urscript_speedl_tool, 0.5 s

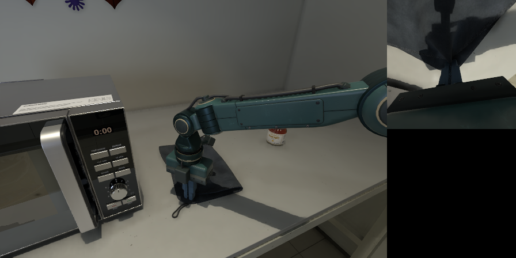R -11 389 365, 0 100 0, 89 0 -46, 4. Camera 406, 0 46 89, 100 0 0

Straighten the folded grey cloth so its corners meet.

speedl(in_tool([-0.008, 0.007, -0.001, 0.00, 0.00, 0.00]), a=5)
rq_move(244)
